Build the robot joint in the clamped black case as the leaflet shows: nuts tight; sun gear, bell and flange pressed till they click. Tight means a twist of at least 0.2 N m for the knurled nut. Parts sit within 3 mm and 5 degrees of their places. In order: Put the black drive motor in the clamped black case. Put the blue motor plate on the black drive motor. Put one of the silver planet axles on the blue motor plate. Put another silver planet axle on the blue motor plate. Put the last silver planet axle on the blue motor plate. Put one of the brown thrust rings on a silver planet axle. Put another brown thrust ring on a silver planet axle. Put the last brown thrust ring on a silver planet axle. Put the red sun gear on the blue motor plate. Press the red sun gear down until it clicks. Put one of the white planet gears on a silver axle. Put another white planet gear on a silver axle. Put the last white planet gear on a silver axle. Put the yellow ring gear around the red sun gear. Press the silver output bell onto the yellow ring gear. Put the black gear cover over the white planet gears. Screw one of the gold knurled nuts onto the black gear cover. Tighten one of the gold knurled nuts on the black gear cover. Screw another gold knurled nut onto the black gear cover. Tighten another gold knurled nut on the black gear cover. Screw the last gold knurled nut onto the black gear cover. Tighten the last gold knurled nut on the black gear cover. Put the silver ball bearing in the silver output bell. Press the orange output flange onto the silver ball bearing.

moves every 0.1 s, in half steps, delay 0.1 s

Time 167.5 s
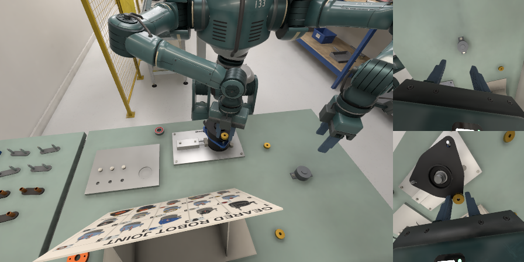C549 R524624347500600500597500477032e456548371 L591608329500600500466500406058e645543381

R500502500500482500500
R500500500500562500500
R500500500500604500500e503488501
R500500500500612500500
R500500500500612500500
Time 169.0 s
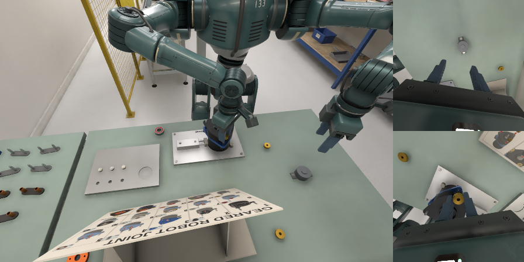C549 R524624347500600500429500430024e457544371 L591608329500600500466500406058e645543381

R500500500500610500500
R500500500500612500500
R500500500500610500500
R500500500499612498500e506484501
R500500500497612499500
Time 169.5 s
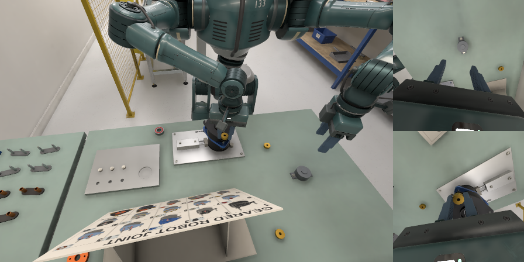C549 R524624347500600500403500525024e458542371 L591608329500600500466500406058e645543381

R500500500500610500500
R500500500500612500500
R500500500500612500500
R500500500499604498500
R500500500499566498500
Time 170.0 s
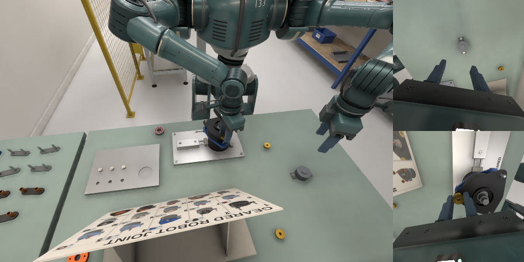C549 R524624347500600500473500596024e460539371 L591608329500600500466500406058e645543381

R500498500500524500500
hold
hold
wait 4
R500496500500454500510
R500496500500408500507e496504501
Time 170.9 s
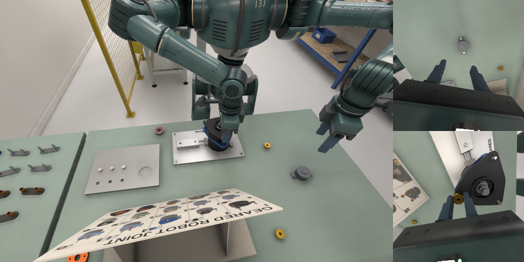C549 R524624347500600500502500600024e460538371 L591608329500600500466500406058e645543381

R500498500500390500500
R498502501501388502500
R497502499501390502500
R500500500500390500500
R500500500500388500500
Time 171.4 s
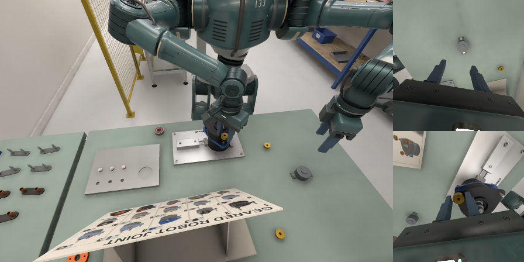C549 R524624347500600500420500560031e459541371 L591608329500600500466500406058e645543381

R500500500500388500500e497506499
R500500500500390500500
R500500500500390500500
R500500500500390500500
R500500500500386500500
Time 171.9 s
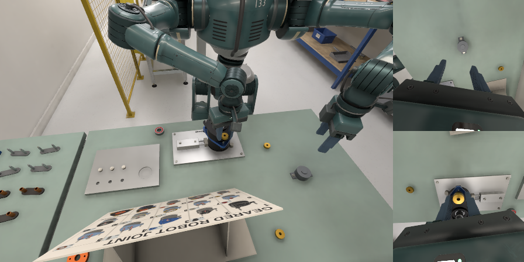C549 R524623347500600500408500461031e457543371 L591608329500600500466500406058e645543381

R500500500500388500500
R500500500500388500500e500502500
R500500500499388503500
R500500500499388503500
R500500500500388500500
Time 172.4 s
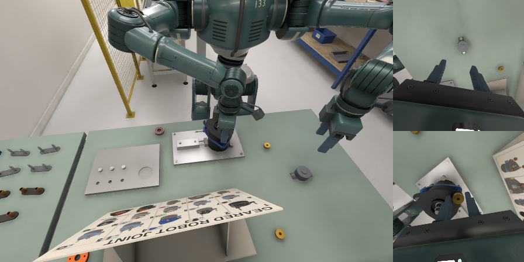C549 R524623347500600500488500401031e457545371 L591608329500600500466500406058e645543381

R500500500502390499500
R500500500501388502500
R500500500501388502500e500500500
R500500500500388500500
R500500500500390500500
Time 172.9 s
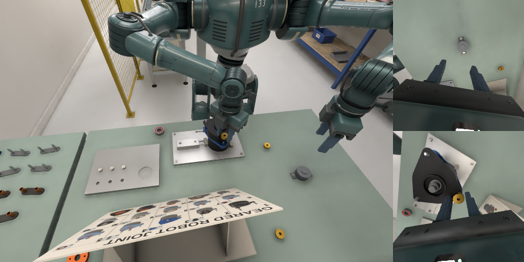C549 R524623347500600500580500440031e456547371 L591608329500600500466500406058e645543381

R500500500500388500500
R500500500500404500484
R500502500500482500500
R500500500500564500500e504492499
R500500500500604500500
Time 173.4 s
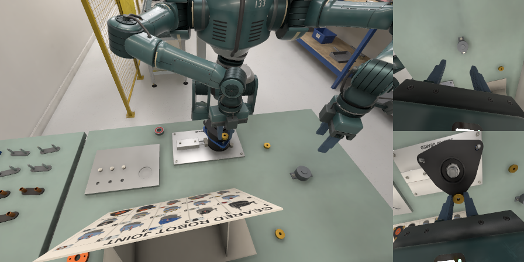C549 R524623347500600500599500511025e455549371 L591608329500600500466500406058e645543381

R500500500500612500500
R500500500500612500500
R500500500500614500500
R500500500499612498500e503490501
R500500500499610498500
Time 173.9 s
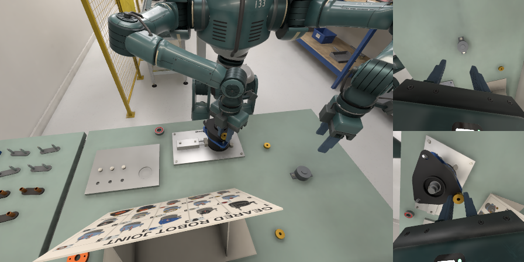C549 R524623347500600500554500416024e456547371 L591608329500600500466500406058e645543381

R500500500499612498500
R500500500499612498500
R500500500499612498500e503488501
R500500500500612500500
R500500500500612500500
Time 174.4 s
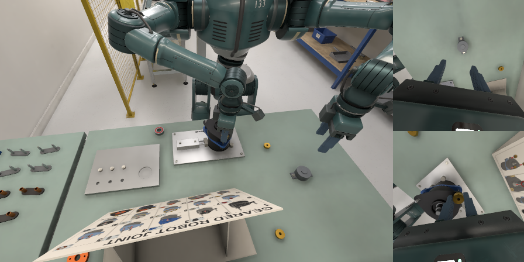C549 R524623347500600500464500407024e457545371 L591608329500600500466500406058e645543381

R500500500500612500500
R500500500500612500500
R500500500500612500500e506486501
R500500500499612498500
R500500500499612498500
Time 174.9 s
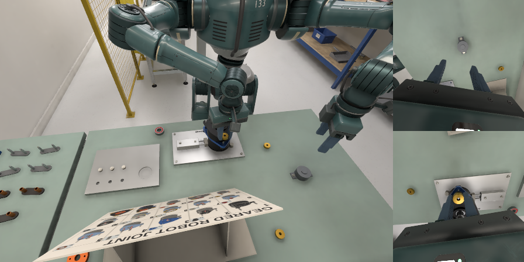C549 R524624347500600500401500485024e458543371 L591608329500600500466500406058e645543381

R500500500500612500500
R500500500500610500500
R500500500500610500500
R500500500500612500500e504484502
R500500500499612498500
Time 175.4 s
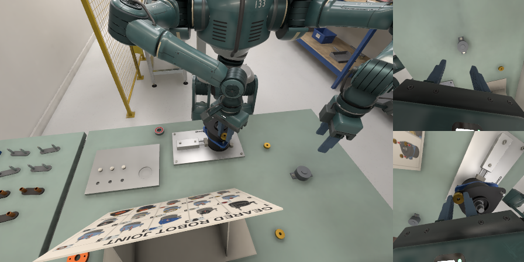C549 R524624347500600500437500578024e459540371 L591608329500600500466500406058e645543381

R500500500499604498500
R500500500500566500500
hold
R500500500500504500500
hold
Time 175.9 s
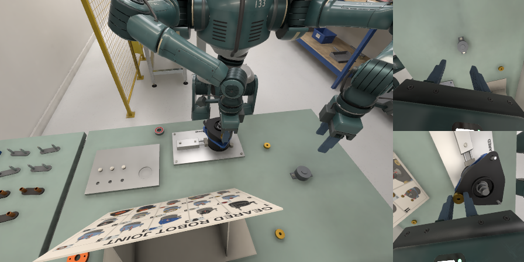C549 R524624347500600500503500600024e460538371 L591608329500600500466500406058e645543381

R500500500500492500510
R500500500500454500507
R500500500500412500500
R500500500500392500500
R500500500500388500500e497506499
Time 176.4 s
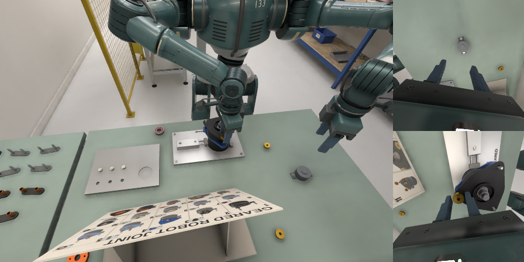C549 R524624347500600500470500595031e459539371 L591608329500600500466500406058e645543381

R500500500500388500500
R500500500498388501500
R498500501498388501500
R500500500501388502500
R500500500501388502500
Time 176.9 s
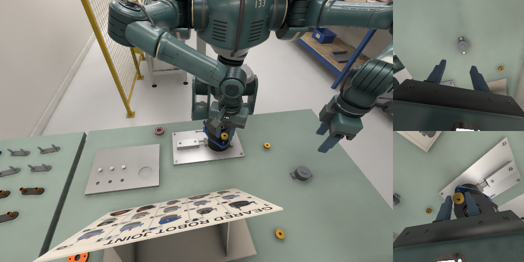C549 R524623347500600499403500522031e458542371 L591608329500600500466500406058e645543381

R500500500500388500500
R500500500500388500500e496504501
R500500500500390500500
R500500500500390500500
R500500500501388502500
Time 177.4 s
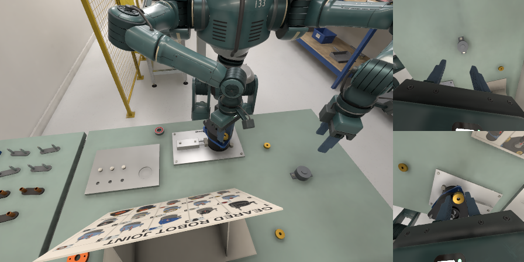C549 R524623347500600500432500427031e457544371 L591608329500600500466500406058e645543381

R500500500501388502500
R500500500500390500500
R500500500500390500500e500500500
R500500500500388500500
R500500500500388500500
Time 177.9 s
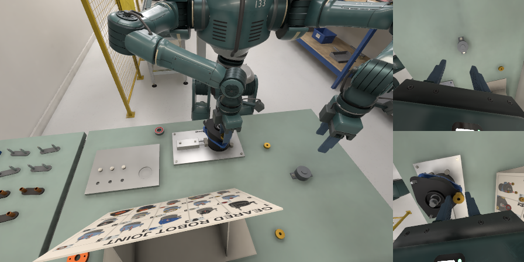C549 R524624347500600500529500404031e456547371 L591608329500600500466500406058e645543381

R500500500501388502500
R500500500501388502500
R500500500500390500500
R500500500500390500500e500500500
R500500500500404500484
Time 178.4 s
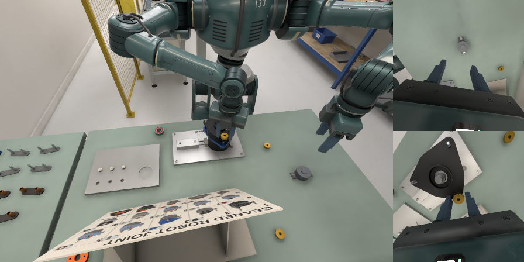C549 R524623347500600500597500477031e455549371 L591608329500600500466500406058e645543381

R500500500500482500500
R500500500500566500500
R500500500500604500500
R500500500500612500500
R500500500500612500500e503488501
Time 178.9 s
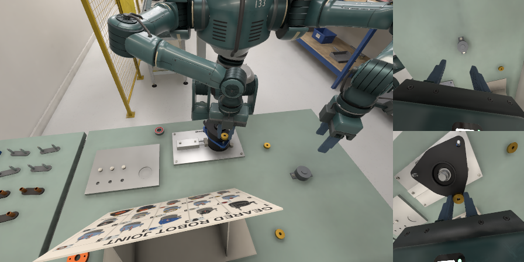C549 R524623347500600500596500473025e456548371 L591608329500600500466500406058e645543381

R500500500500610500500
R500500500499612498500
R500500500499612498500
R500500500499612498500
R500500500500612500500e503490501
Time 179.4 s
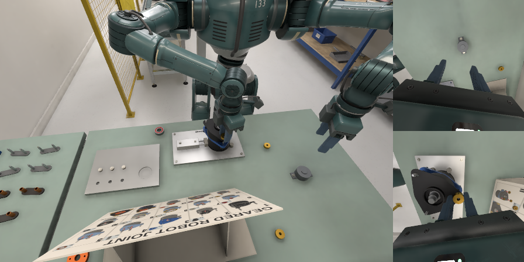C549 R524623347500600500525500403025e456547371 L591608329500600500466500406058e645543381

R500500500500612500500
R500500500500610500500
R500500500499612498500
R500500500499614498500
R500500500500612500500e507486500
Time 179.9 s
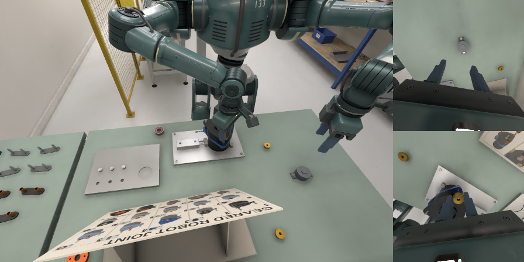C549 R524623347500600500429500429025e457545371 L591608329500600500466500406058e645543381

R500500500500612500500
R500500500500612500500
R500500500500612500500
R500500500500610500500
R500500500500612500500
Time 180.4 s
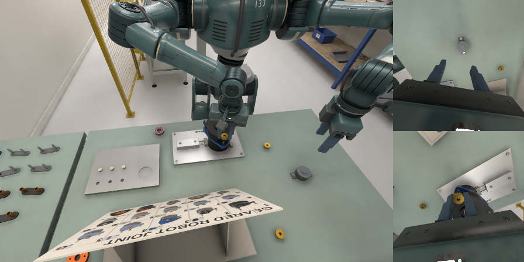C549 R524624347500600500403500526025e458542371 L591608329500600500466500406058e645543381

R500500500499612498500e504484502
R500500500499610498500
R500500500500612500500
R500500500500604500500
R500500500500566500500
